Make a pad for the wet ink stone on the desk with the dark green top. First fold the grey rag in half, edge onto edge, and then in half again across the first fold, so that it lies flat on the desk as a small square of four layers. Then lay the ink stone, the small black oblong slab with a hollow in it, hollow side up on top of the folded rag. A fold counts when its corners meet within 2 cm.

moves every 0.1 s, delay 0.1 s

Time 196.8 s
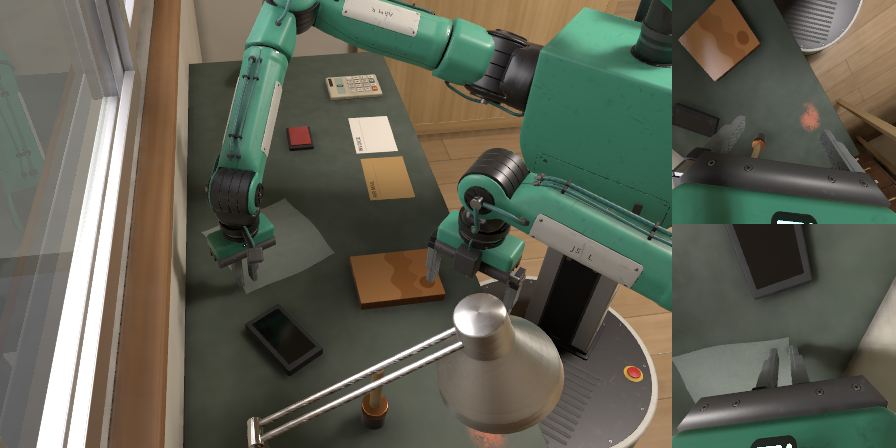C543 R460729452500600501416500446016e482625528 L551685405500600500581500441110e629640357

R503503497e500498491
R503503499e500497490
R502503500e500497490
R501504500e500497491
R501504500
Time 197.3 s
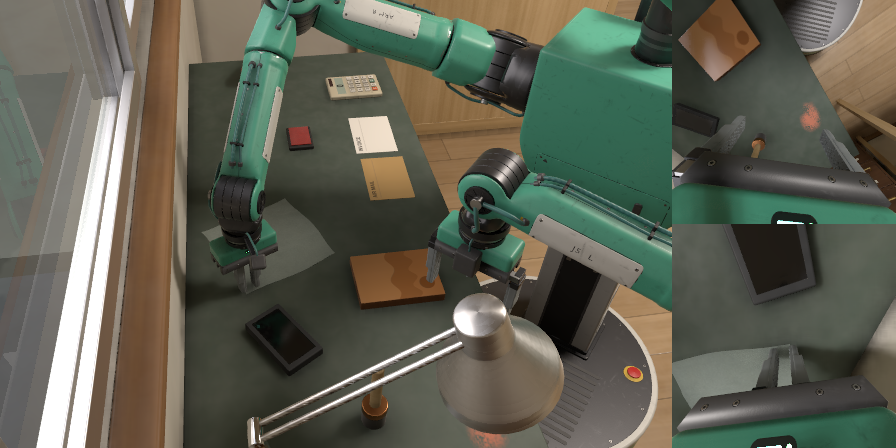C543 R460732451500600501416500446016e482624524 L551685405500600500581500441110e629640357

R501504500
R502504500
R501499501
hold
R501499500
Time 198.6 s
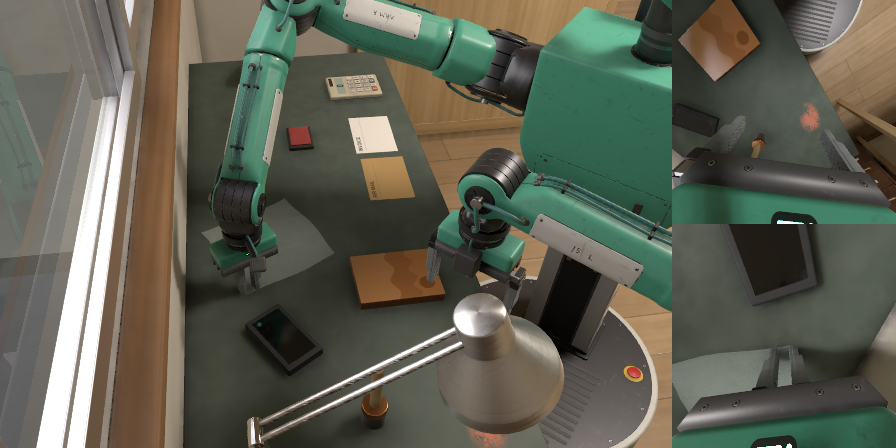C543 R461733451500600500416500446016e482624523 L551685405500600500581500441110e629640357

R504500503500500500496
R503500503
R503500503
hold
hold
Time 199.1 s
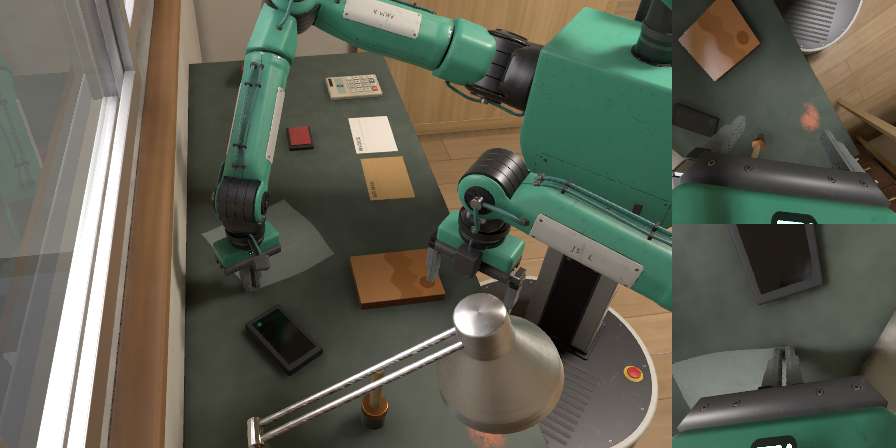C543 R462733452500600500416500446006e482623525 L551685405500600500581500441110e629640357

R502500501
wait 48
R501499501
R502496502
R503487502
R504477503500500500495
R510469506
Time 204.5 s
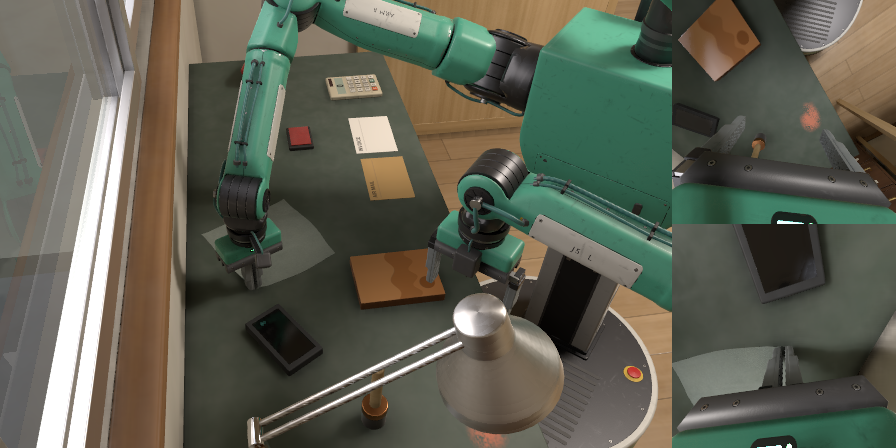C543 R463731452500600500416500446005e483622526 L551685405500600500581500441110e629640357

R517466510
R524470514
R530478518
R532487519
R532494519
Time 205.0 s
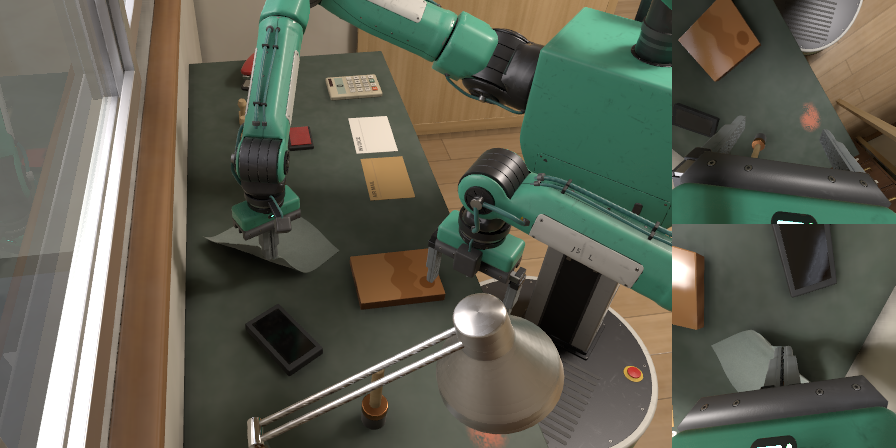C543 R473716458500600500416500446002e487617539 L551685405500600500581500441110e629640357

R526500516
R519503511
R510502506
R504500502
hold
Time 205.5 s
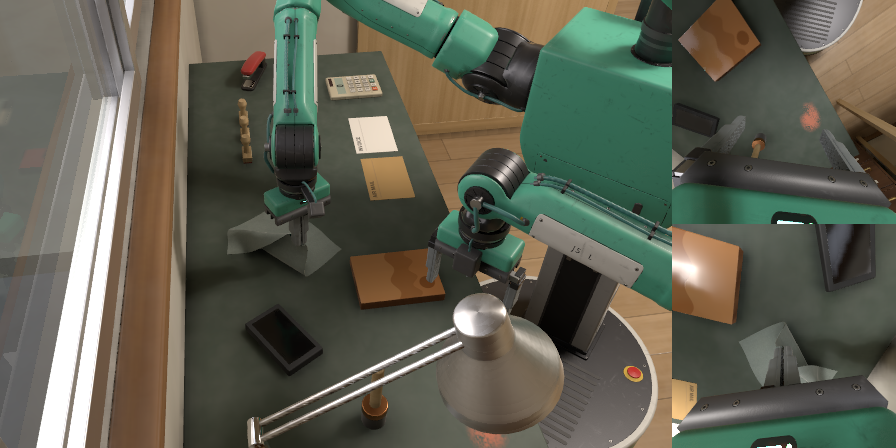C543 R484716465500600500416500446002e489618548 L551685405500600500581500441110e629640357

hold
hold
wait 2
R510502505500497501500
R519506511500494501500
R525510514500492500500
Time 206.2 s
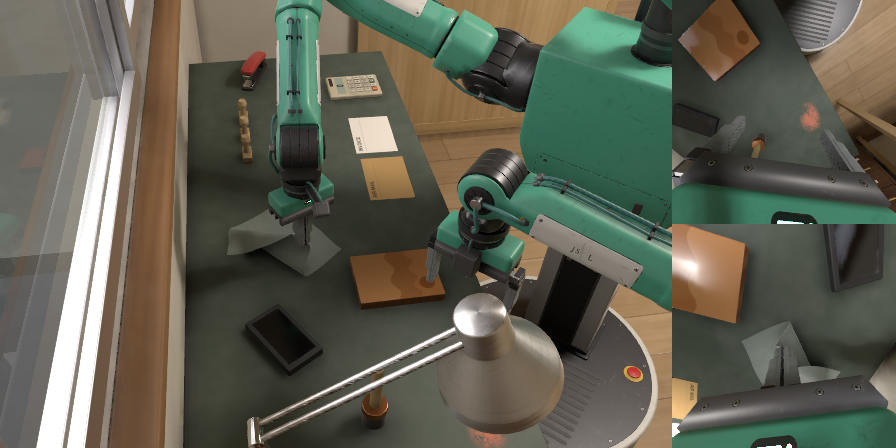C543 R488718467500600500419500442002e489619550 L551685405500600500581500441110e629640357

R526515515500491500500
R525520513500490500500e497513505
R522522512500491500500e496512501
R514520508500495500500
R507516504500498500500
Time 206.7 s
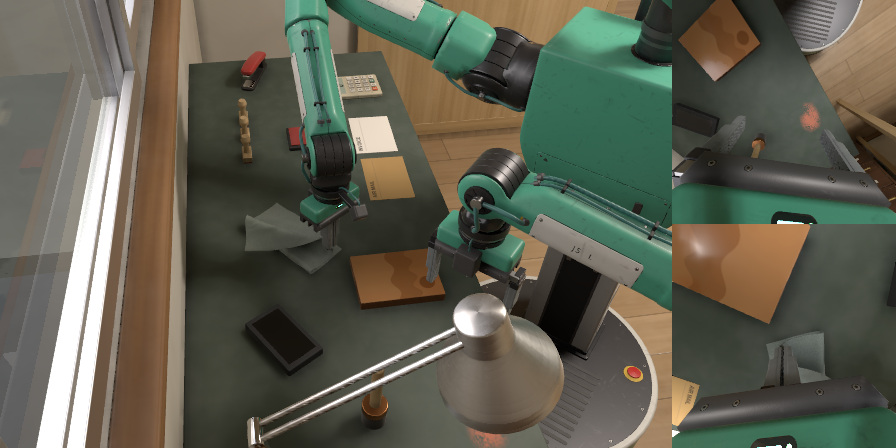C543 R499727473500600500428500430002e488624552 L551685405500600500581500441110e629640357

R504509501
R502502500500500500523
hold
hold
hold
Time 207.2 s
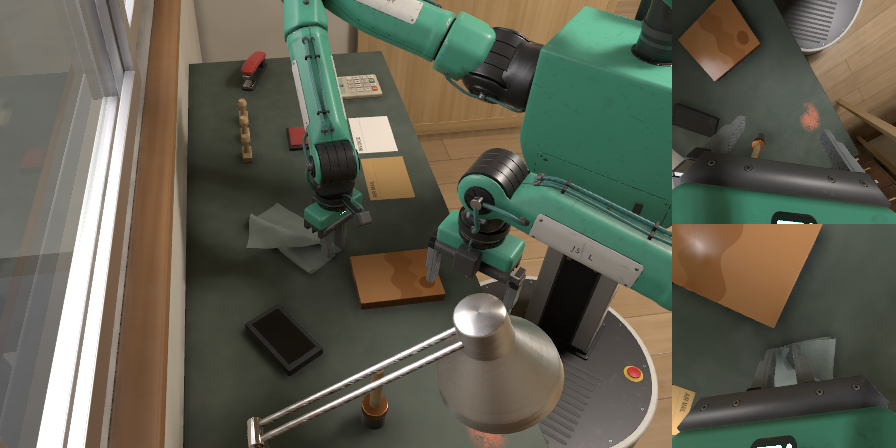C543 R500731474500600500429500430025e487625550 L551685405500600500581500441110e629640357

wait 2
R493486501500496500500
R483474503500491500496
R467474505500483500500
R451480507500475500495
R443489507500472501500
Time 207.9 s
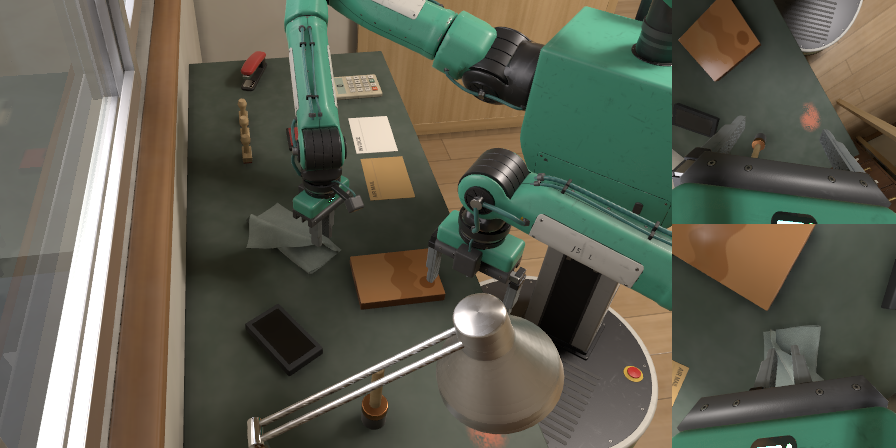C543 R489722475500600500444500417017e491627560 L551685405500600500581500441110e629640357

R442496507500472501500
R448501507500474501500
R456505506500478501500
R468508505500484501500
R480509503501489501500
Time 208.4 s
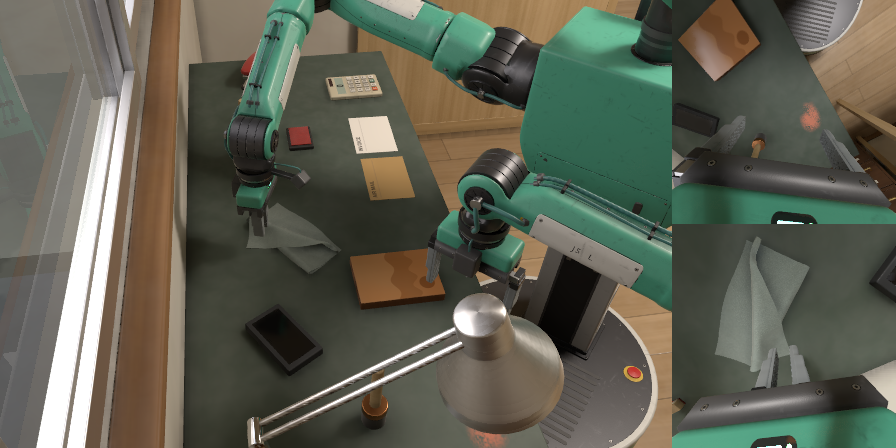C543 R461722479501600500487500401017e490630559 L551685405500600500581500441110e629640357

R491505501
hold
R501498501
hold
hold
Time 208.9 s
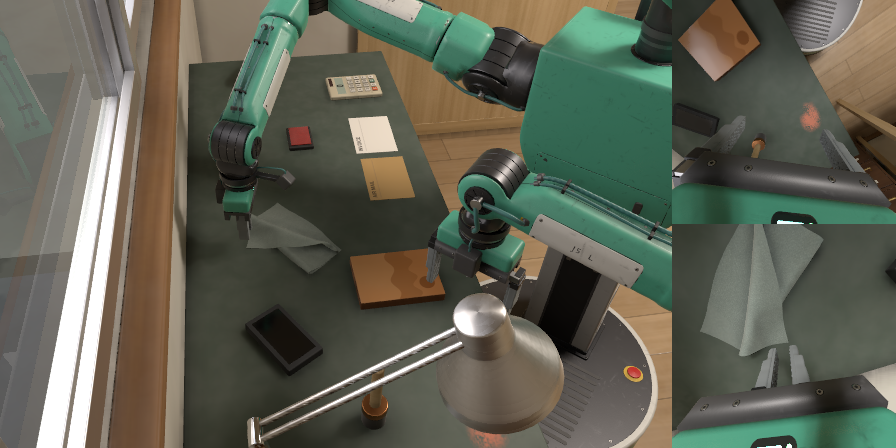C543 R457725479500600500494500400017e489629557 L551685405500600500581500441110e629640357

hold
R506507501500499500500
R510515501500498500500
R509517501
R506514501500499500500
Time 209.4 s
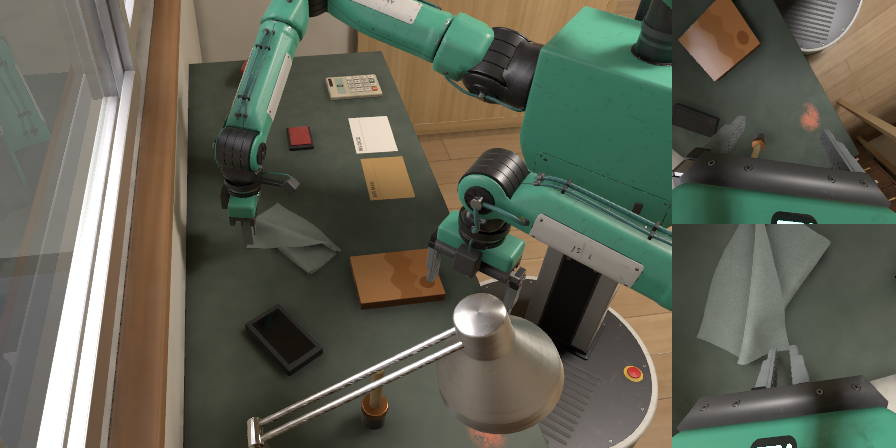C543 R459729480500600500495500400017e489630557 L551685405500600500581500441110e629640357

R504511501
R502507501
R501503502
R501502503499500500494
R501502504
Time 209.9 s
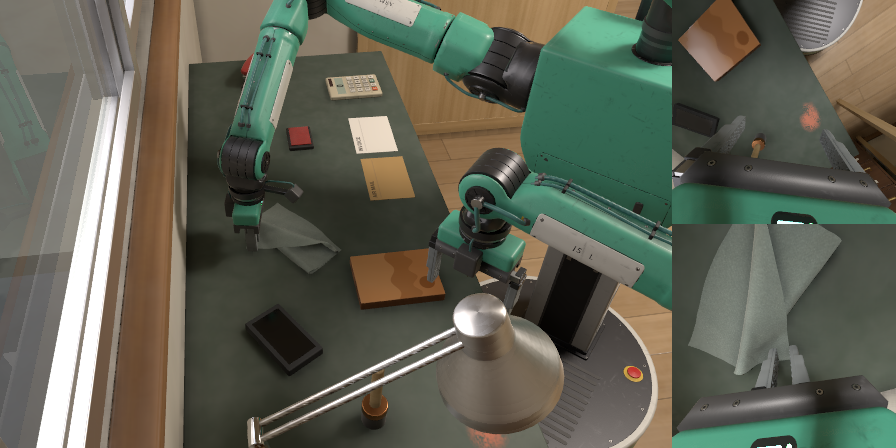C543 R460733480500600500496500400017e488631555 L551685405500600500581500441110e629640357

R502502505500500500496
R502502505
R502502504500500500497
R501502504
R501502504
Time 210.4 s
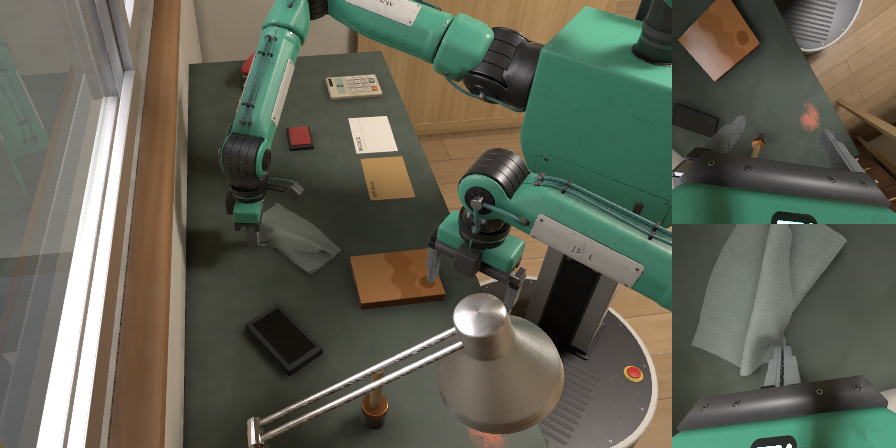C543 R460733481500600499496499400002e489632558 L551685405500600500581500441110e629640357

hold
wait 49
R501501502
R502498502501501500500
R502490503501505500500
R502481504500509500500
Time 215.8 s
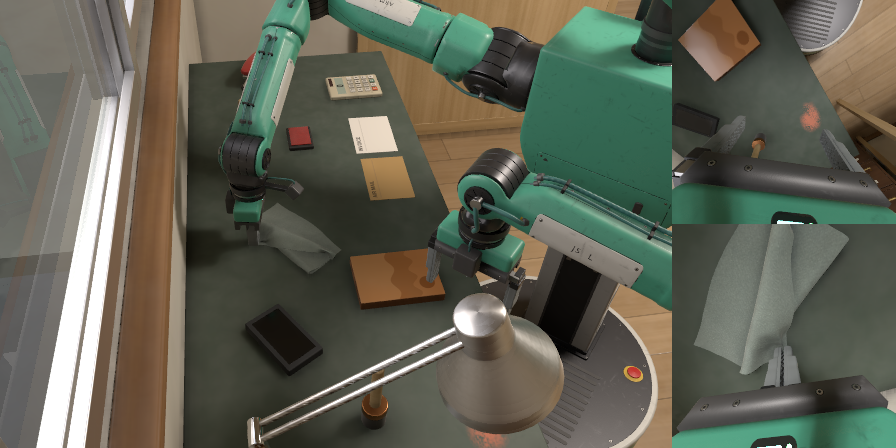C543 R460733482500600500495500400002e489633558 L551685405500600500581500441110e629640357

R504473508500513500500
R505471513500515500500e511527529
R505477514500514500500e511526527
R506486512500510500500e507500511
R506489512501509500500e506477504
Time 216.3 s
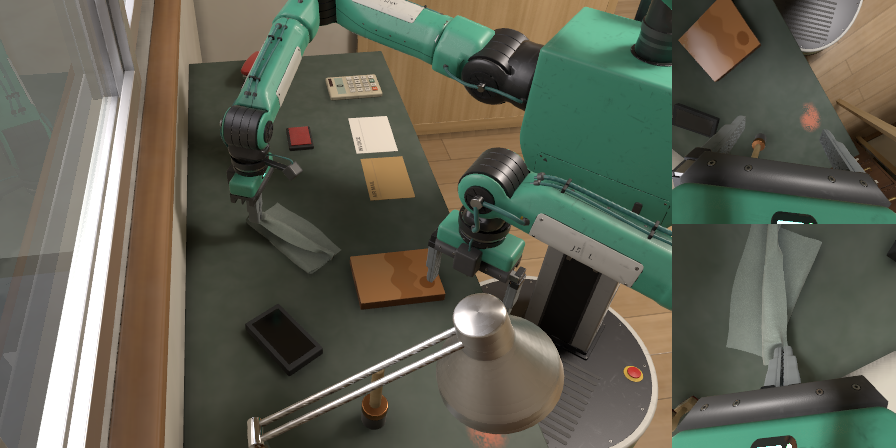C543 R462720487500600499470499405002e494639571 L551685405500600500581500441110e629640357

R507490513501509500500
R508492517500511500500
R509494522500514500500
R509497521500513500500
R507500515500509500500
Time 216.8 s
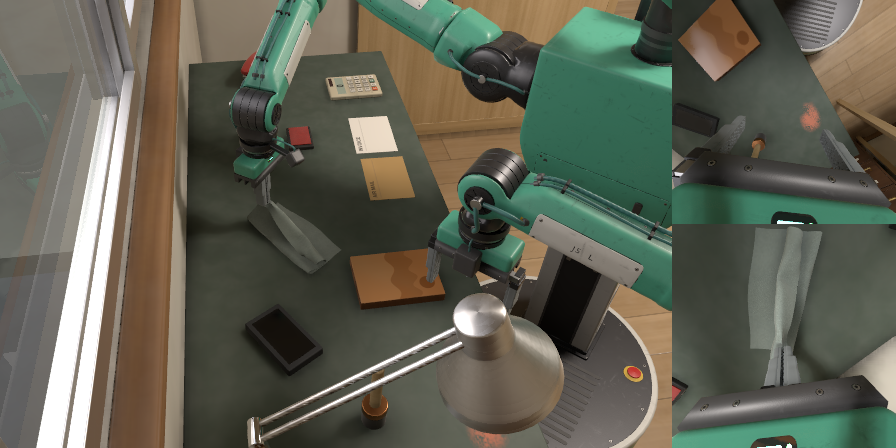C543 R465717496500600500451500413002e499624573 L551685405500600500581500441110e629640357

R504501508500505500500
R502500503
hold
hold
hold
R504501505500504500500
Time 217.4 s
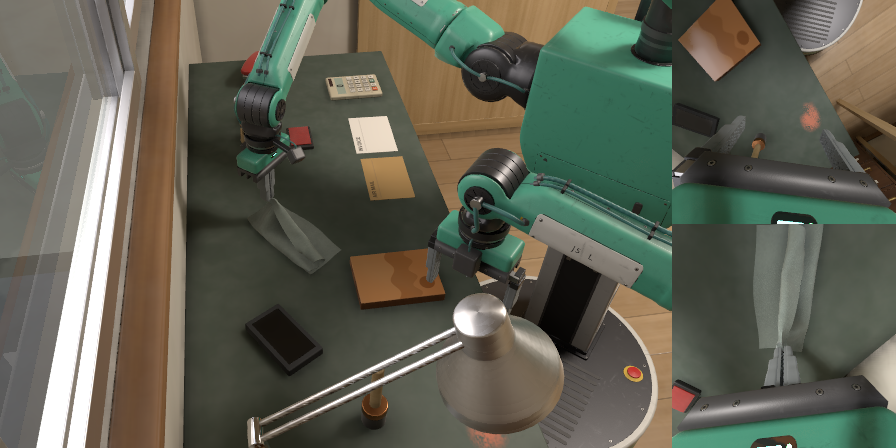C543 R467718499500600500446500416002e502619574 L551685405500600500581500441110e629640357

R507505511500508500500
R509509513500511500500
R510513513500512500500
R509517511500511500500
R507520509500508500500
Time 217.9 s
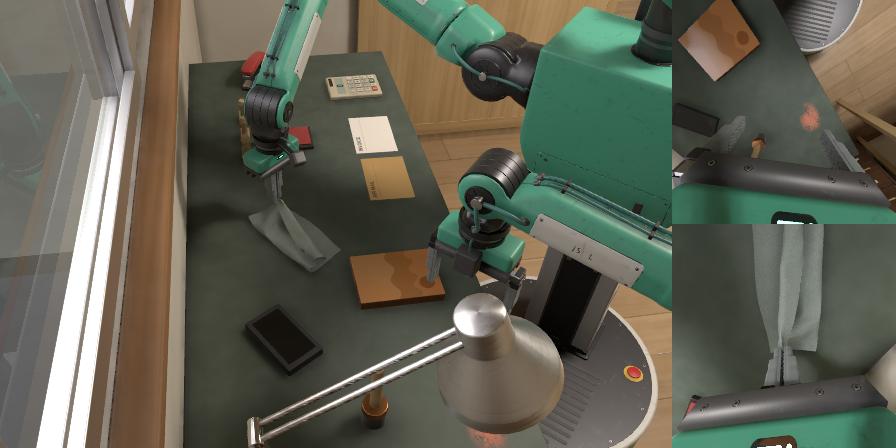C543 R471724505500600500431500428002e504616574 L551685405500600500581500441110e629640357

R505519506500504500500
R502514503
R501507501
R501501501500500500524
hold
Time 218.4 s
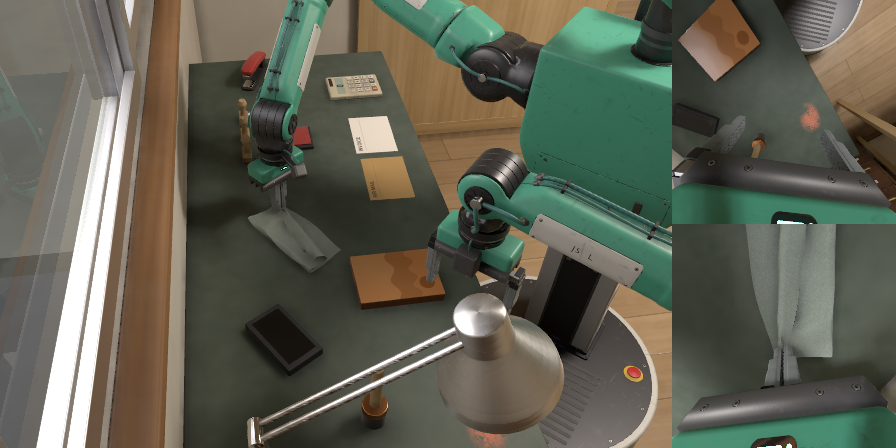C543 R472731506500600500428500431005e502618574 L551685405500600500581500441110e629640357

hold
R502499500
hold
R501499500
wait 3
R500499496499500501514
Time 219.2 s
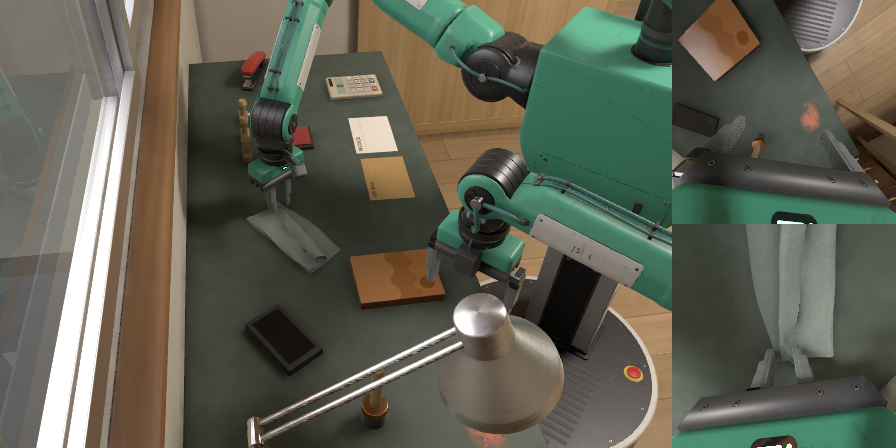C543 R472731506500600500428500431026e502618574 L551685405500600500581500441110e629640357

R500499491
R504500490
R507501491
R507503493
R504504497
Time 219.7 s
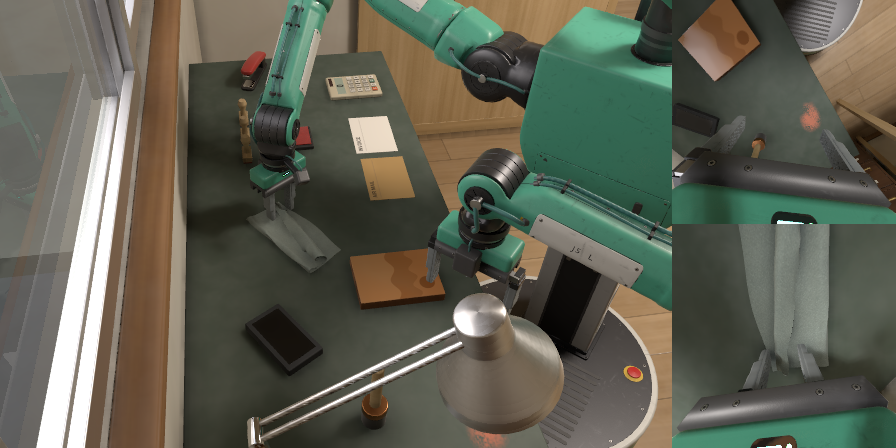C543 R473732502499600499428499431040e500623573 L551685405500600500581500441110e629640357

R502504499
R501503500
hold
hold
hold
R501501499
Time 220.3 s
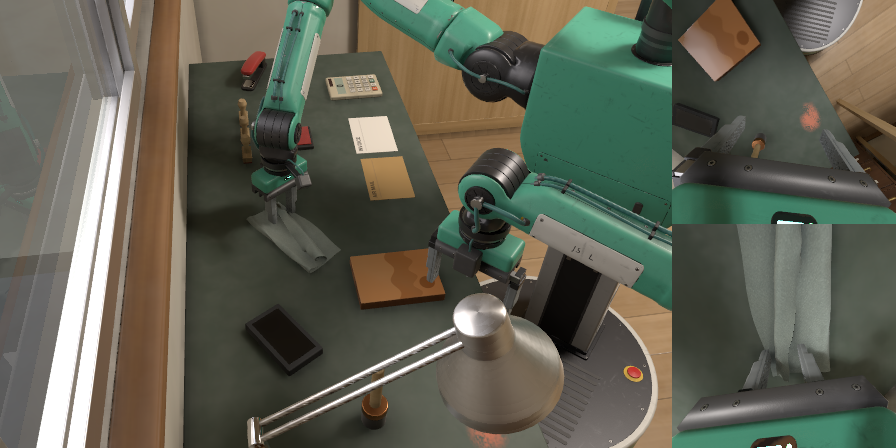C543 R473733501499600500428499431040e500624573 L551685405500600500581500441110e629640357

R500501499500501500504
R499501499
R499501499500500500506
R499501498
R499501499500500500504
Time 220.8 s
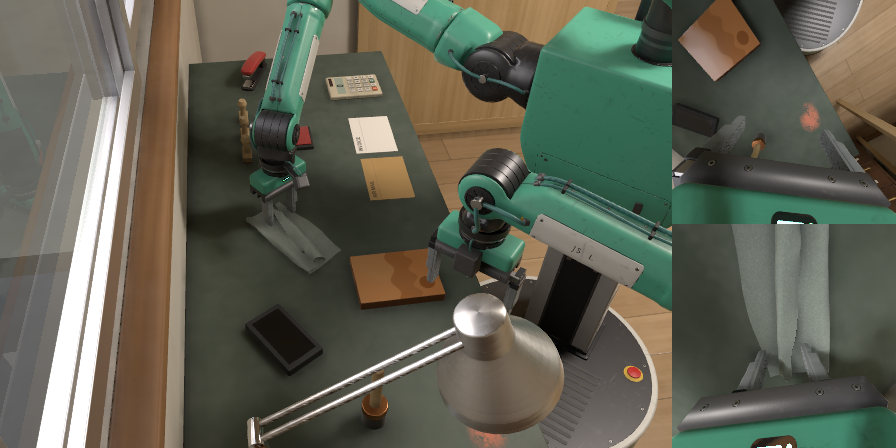C543 R473733501500600500428500431049e499625573 L551685405500600500581500441110e629640357

hold
hold
R501501500
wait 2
R501497500
R501493501
R503493504
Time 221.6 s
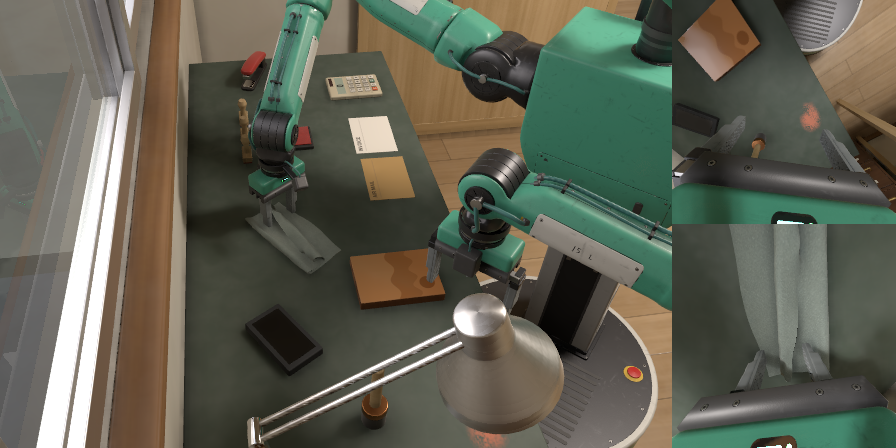C543 R472733500500600500428500431053e499625573 L551685405500600500581500441110e629640357

R506497509500500500500
R509500512
R510501512
R512500512
R512500512
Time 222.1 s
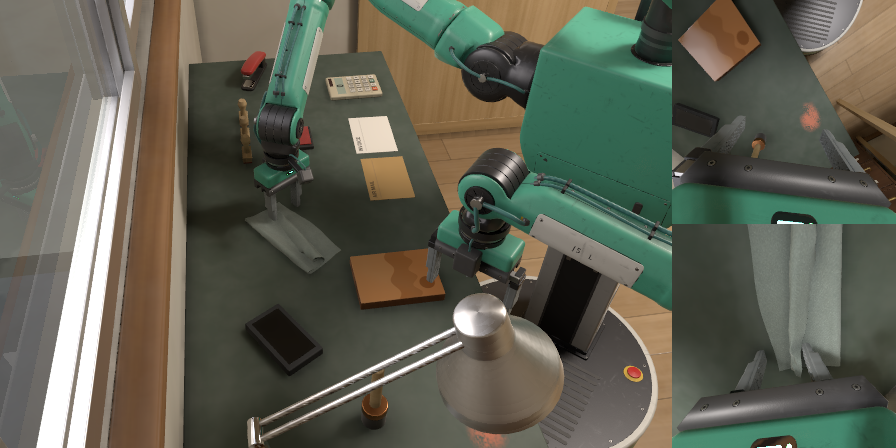C543 R475732505500600500428500431053e502619573 L551685405500600500581500441110e629640357

R511500510
R509499508
R507497506
R505494502
R505485494
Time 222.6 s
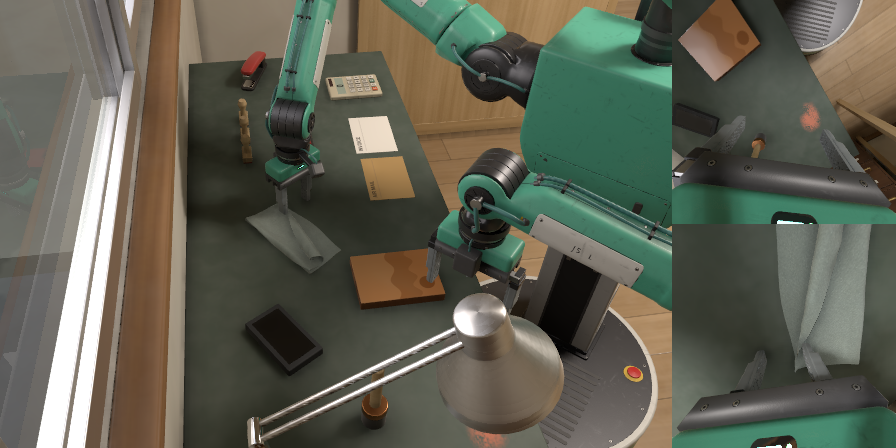C543 R480732510500600500428500431053e505613574 L551685405500600500581500441110e629640357

R507478485
R511479472e494506496
R513485462e484521491
R515492457
R514496458500499500500
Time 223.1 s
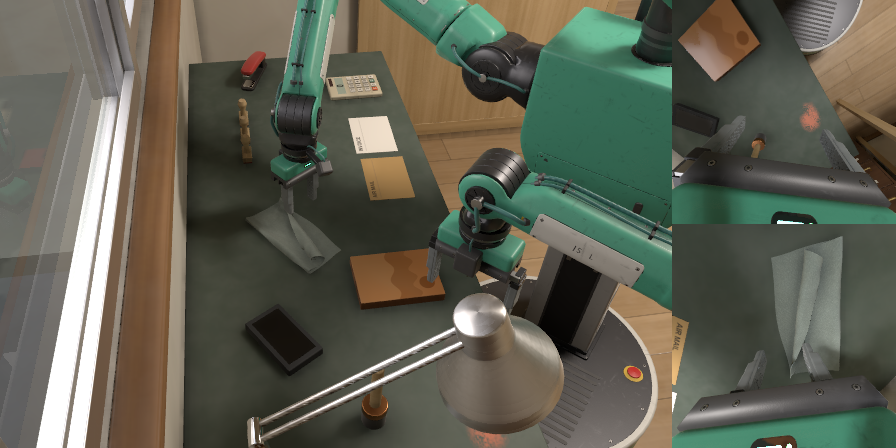C543 R484723498500600500428500431053e503615572 L551685405500600500581500441110e629640357

R511499468
R507500480
R506500486e492532498
R506500487e492512491
R506500487500501500500e491488481
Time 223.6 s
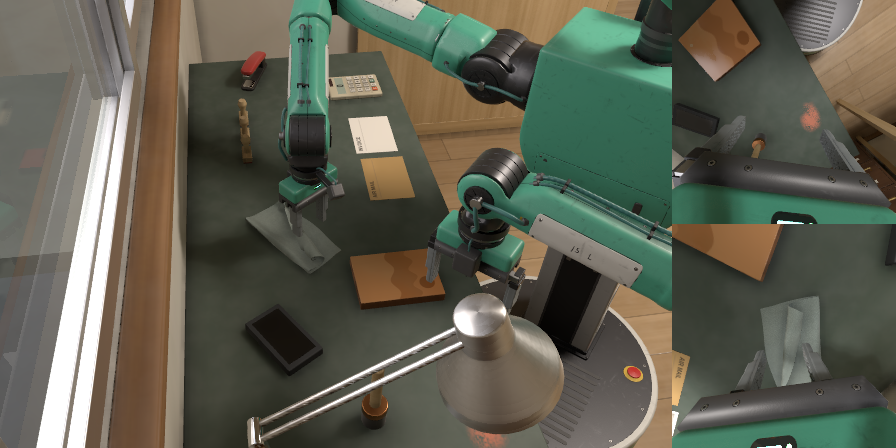C543 R489723482500600500428500430053e494638570 L551685405500600500581500441110e629640357

R506501485e490474473
R507504482
R506505485
R504502493
R502499499
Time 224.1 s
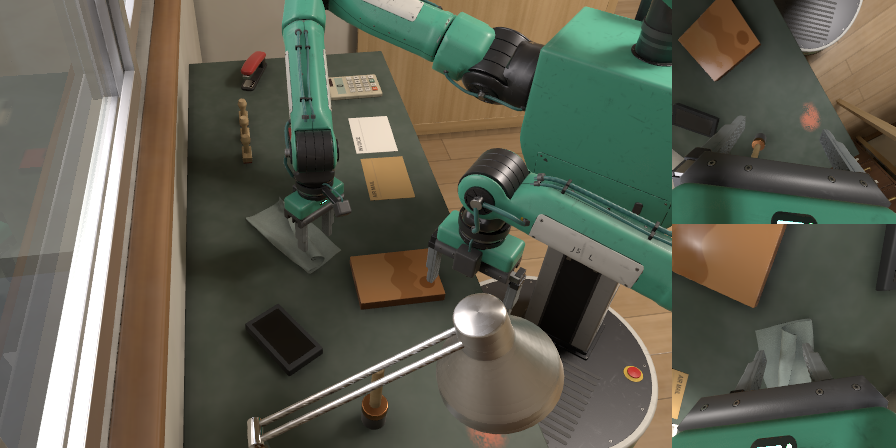C543 R492726473500600501428501431053e489628556 L551685405500600500581500441110e629640357

hold
hold
R499505501
R498512503
R500513505
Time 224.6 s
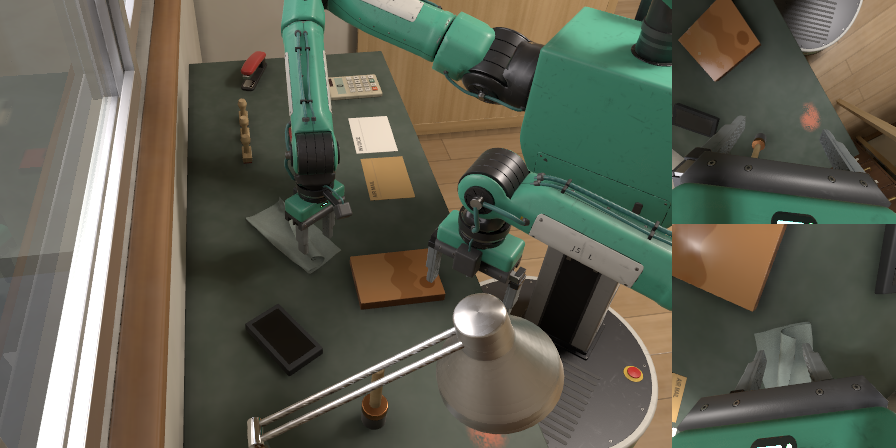C543 R492726473500600500427500431053e489628556 L551685405500600500581500441110e629640357

R502511505
R505507506
R508503507
R511500509
R513500511
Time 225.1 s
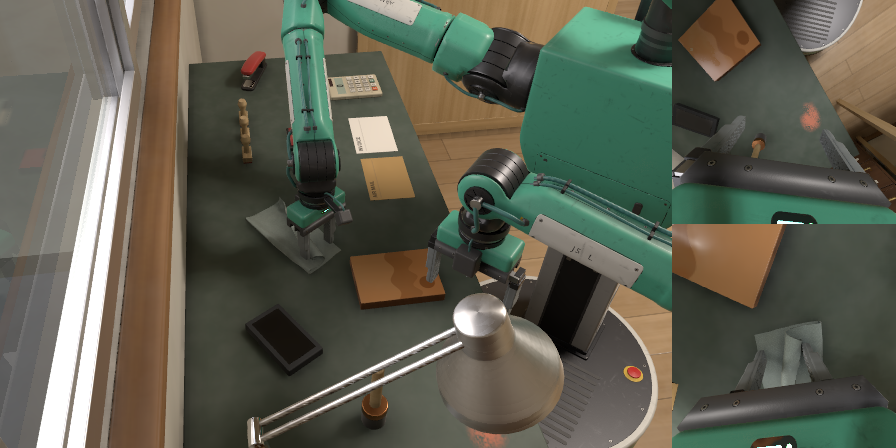C543 R493732476500600500428500431053e488631557 L551685405500600500581500441110e629640357

R513499510
R513499510
R514499510
R513499510
R512499509
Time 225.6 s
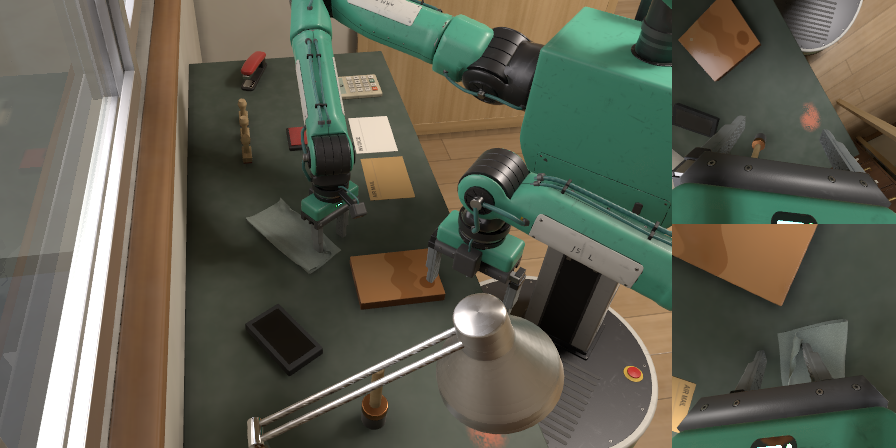C543 R500732482500600500428500431053e492639567 L551685405500600500581500441110e629640357

R510499509
R508497507
R505495504
R502491502
R499486501
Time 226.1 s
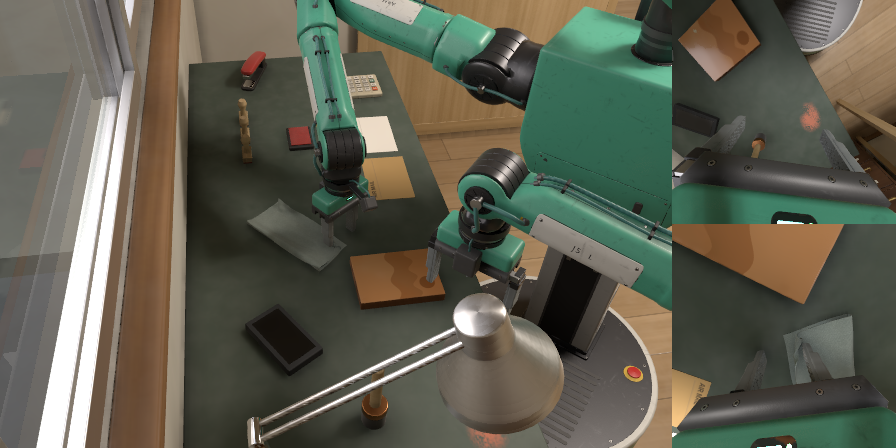C543 R504732485500600500427500431053e493638568 L551685405500600500581500441110e629640357

R496482501
R494482501
R496488501
hold
hold
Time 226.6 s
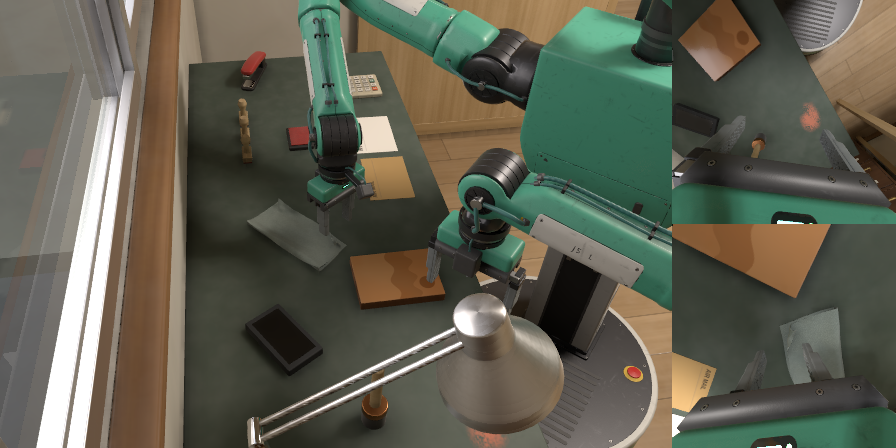C543 R502724485500600500427500431053e495628568 L551685405500600500581500441110e629640357

hold
R502499492500499500460
R502499485501500499500e489525492
R499500483e488509482
R493501483501500499500e489488474
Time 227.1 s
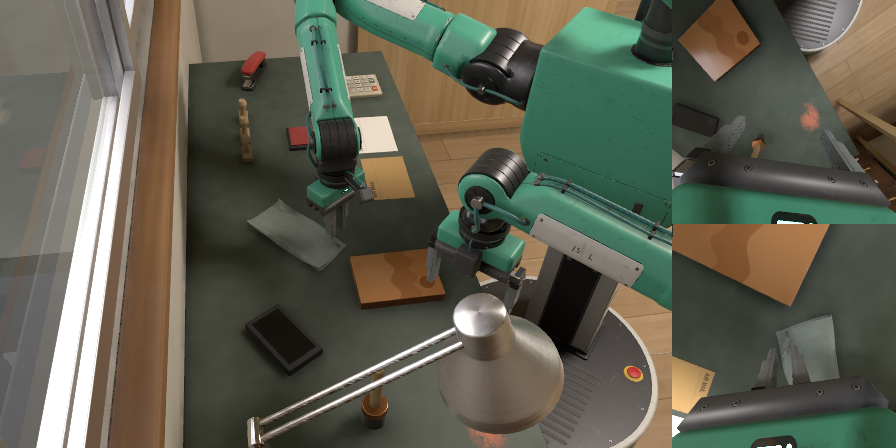C543 R502724481501600501427502431013e493634567 L551685405500600500581500441110e629640357

R489501483501499499500e490481470
R489504487501500499500
R493507492
R498511497
R500513500
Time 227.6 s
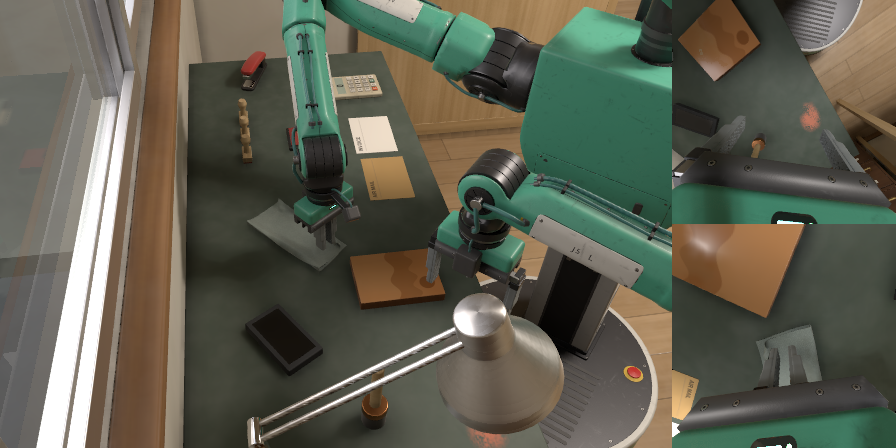C543 R496728474503600503428504431013e488627553 L551685405500600500581500441110e629640357

R501512501
R502509501
R502506500
R501503500
hold
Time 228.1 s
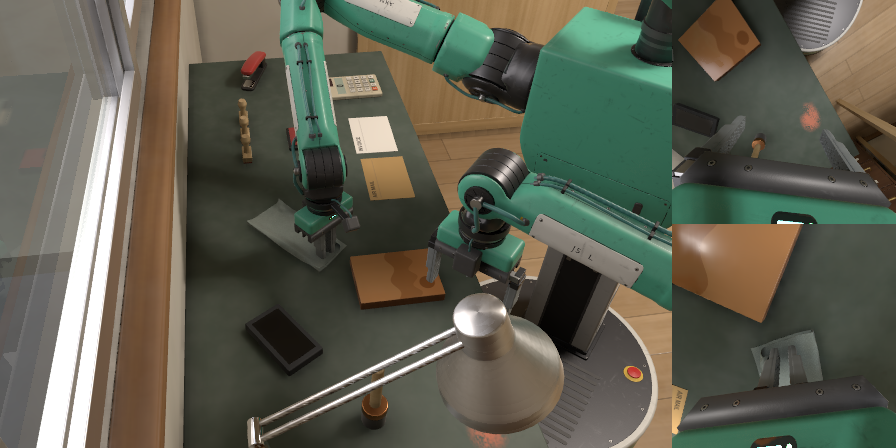C543 R497733474503600503428504431013e487628550 L551685405500600500581500441110e629640357

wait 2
R502501502
R504501504500500500509
R505500505
R505500505500500500514
R505501504
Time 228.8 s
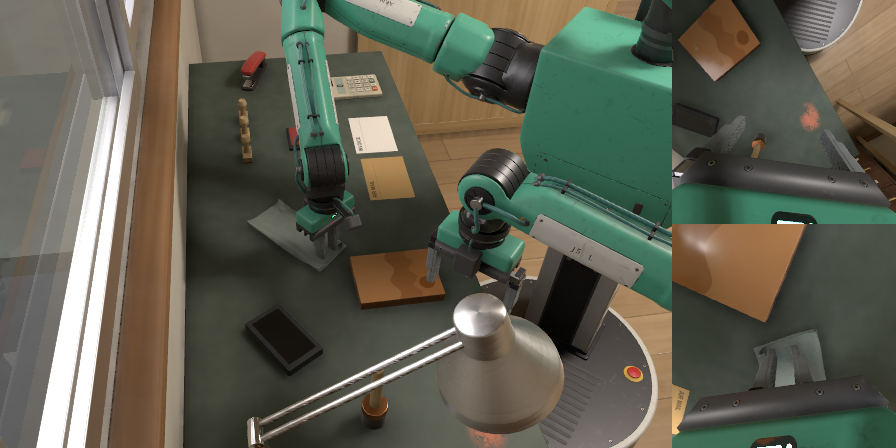C543 R498733475503600502428503431022e487628552 L551685405500600500581500441110e629640357

R505501505500500501509
R505500505
R504500505500500500508
R505500505
R505501504500500500509
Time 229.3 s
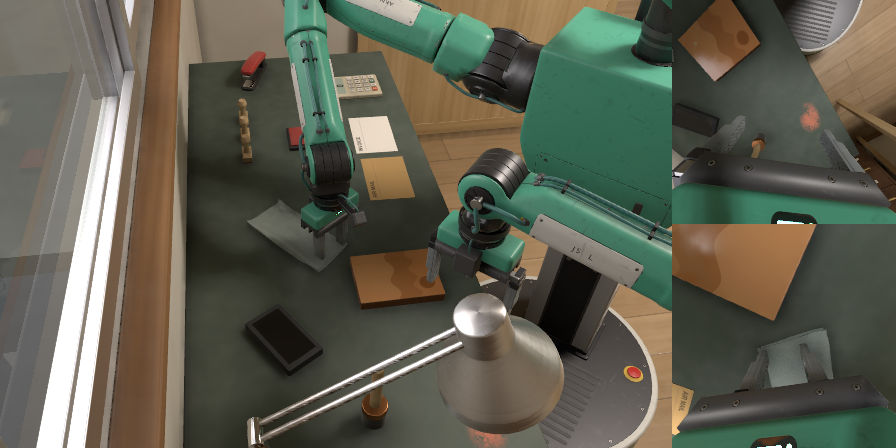C543 R500733477502600501428502431047e488631556 L551685405500600500581500441110e629640357

hold
R502500502
hold
hold
R501496502
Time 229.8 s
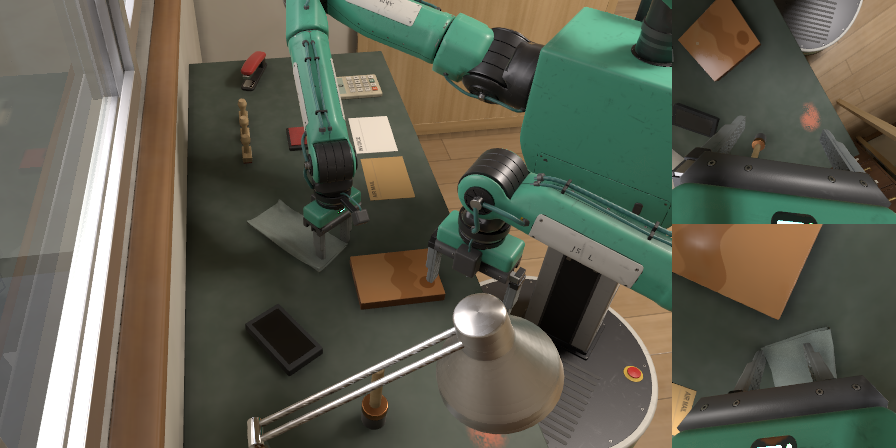C543 R500733477501600501428502431056e488631557 L551685405500600500581500441110e629640357

R500490503501498500495
R494480506500490501500
R487472509499482501488e513527536
R486478511499480500500e512535531
R487488510500481500500e507510514
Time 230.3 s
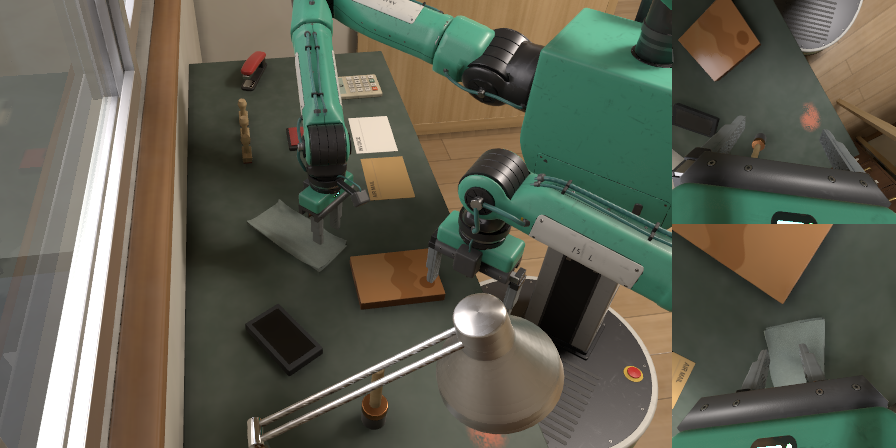C543 R496724481501600500444501417043e493641569 L551685405500600500581500441110e629640357

R488492509500482501500e505479503
R488492510500483501492e506472500
R483492513500477501500e508469501
R476493518499468501492
R472494520498463501500
